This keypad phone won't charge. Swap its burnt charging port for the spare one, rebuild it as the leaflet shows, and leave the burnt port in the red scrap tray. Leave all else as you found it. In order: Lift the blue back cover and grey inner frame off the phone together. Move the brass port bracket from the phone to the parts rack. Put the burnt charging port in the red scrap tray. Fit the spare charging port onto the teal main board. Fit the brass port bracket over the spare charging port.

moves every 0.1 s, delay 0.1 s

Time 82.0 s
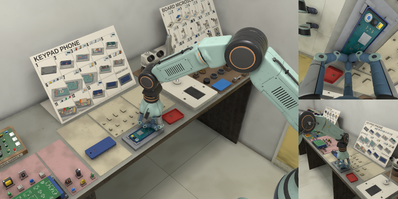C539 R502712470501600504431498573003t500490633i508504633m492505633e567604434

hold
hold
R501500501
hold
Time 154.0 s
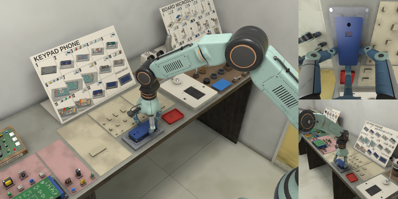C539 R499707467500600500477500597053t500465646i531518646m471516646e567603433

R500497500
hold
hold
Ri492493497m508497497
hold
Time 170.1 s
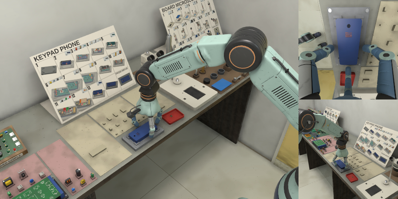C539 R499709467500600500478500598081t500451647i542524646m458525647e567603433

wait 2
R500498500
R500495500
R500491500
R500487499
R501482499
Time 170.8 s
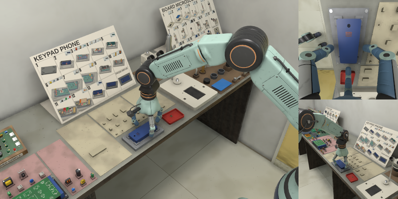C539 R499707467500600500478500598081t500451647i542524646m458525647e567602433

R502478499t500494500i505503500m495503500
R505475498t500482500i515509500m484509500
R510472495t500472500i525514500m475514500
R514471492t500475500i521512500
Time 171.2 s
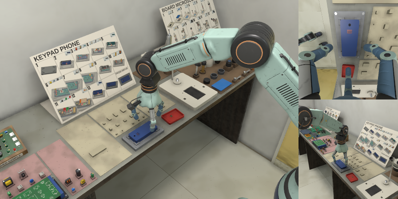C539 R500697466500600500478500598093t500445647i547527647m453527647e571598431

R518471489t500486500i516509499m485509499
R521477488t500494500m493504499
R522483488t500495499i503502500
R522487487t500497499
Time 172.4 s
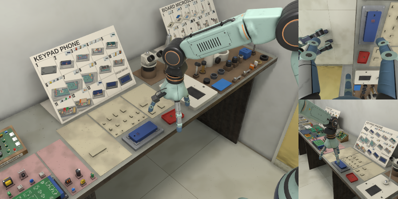C539 R521680454500600500478500598142t500418647i571541647m429541647e592579421

hold
hold
hold
hold
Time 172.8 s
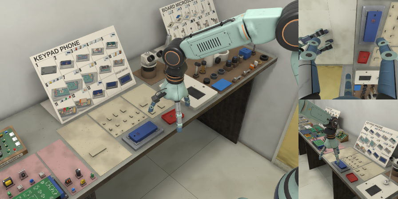C539 R521680454500600500478500598142t500418647i571541647m429541647e592579421

hold
hold
hold
hold
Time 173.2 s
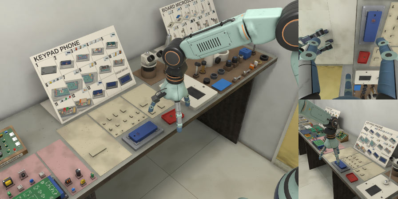C539 R521680454500600500478500598142t500418647i571541647m429541647e592580421

done
